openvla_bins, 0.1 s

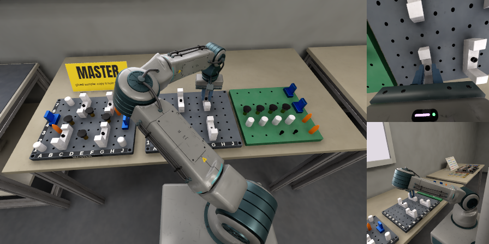R 108 -115 802, -1 58 82, -100 -2 1, 19. Base. Head -1 54. Camera 645, 0 -58 -81

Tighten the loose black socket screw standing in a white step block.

128 128 128 128 105 97 61 128 128 128 128 128
